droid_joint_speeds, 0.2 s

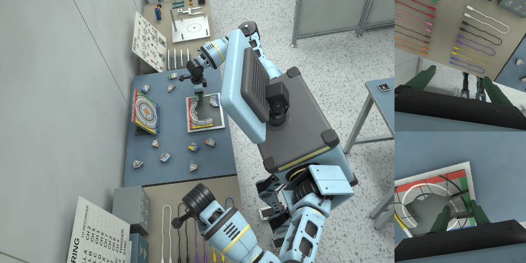R joints 79 103 -69 117 91 -75 23, 319 -532 916, 0 0 -100, -13 -99 0, 48. L joints 143 54 -88 109 115 -108 59, 418 271 1172, -1 0 -100, 0 -100 0, 110. Torso joints 433. Base. Camera 372 616 2158, 1 -59 -80, -97 19 -15

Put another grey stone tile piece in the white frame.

[-0.03, -0.02, -0.03, -0.03, -0.03, 0.05, 0.00, 0.65, 0.00, 0.00, 0.00, 0.00, 0.00, 0.00, 0.00, 0.00, 0.000, 0.000, 0.000, 0.00]
